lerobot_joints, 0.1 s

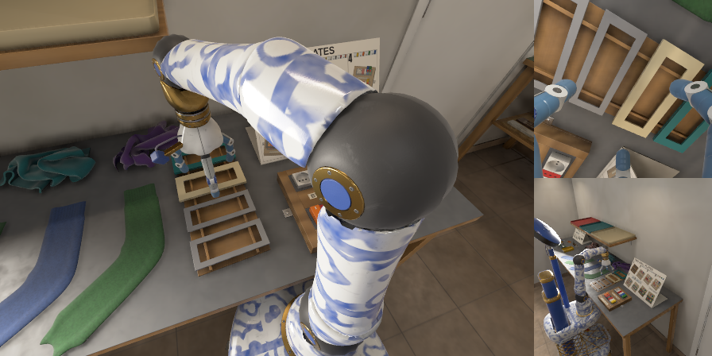R joints -20 3 5 100 0 77 22, 403 156 122, 1 0 -100, 100 6 1, 108, tips 0 -62 147, 54 31 146, -54 31 146. Torso joints 275. Base. Head -16 50. Camera 14 130 535, 62 -18 -77, -28 -96 0
{"j1.pos": -19.7, "j2.pos": 2.6, "j3.pos": 5.0, "j4.pos": 100.4, "j5.pos": -0.3, "j6.pos": 76.7, "j7.pos": 21.6, "grip.pos": 76, "thumb_x.pos": 0.0, "thumb_y.pos": -61.7, "thumb_z.pos": 146.8, "index_x.pos": 53.6, "index_y.pos": 31.0, "index_z.pos": 146.4, "middle_x.pos": -53.6, "middle_y.pos": 31.0, "middle_z.pos": 146.4, "t1.pos": 275.4, "forward.pos": 0.0, "left.pos": 0.0, "turn_left.pos": 0.0, "pan.pos": -16.1, "tilt.pos": 50.1}

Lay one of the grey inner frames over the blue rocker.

{"j1.pos": -20.8, "j2.pos": 2.4, "j3.pos": 6.0, "j4.pos": 105.3, "j5.pos": -0.3, "j6.pos": 72.0, "j7.pos": 22.9, "grip.pos": 76, "thumb_x.pos": 0.0, "thumb_y.pos": -61.8, "thumb_z.pos": 146.8, "index_x.pos": 53.4, "index_y.pos": 31.5, "index_z.pos": 146.3, "middle_x.pos": -53.9, "middle_y.pos": 31.1, "middle_z.pos": 146.3, "t1.pos": 275.3, "forward.pos": 0.1, "left.pos": 0.1, "turn_left.pos": 0.0, "pan.pos": -16.3, "tilt.pos": 50.0}
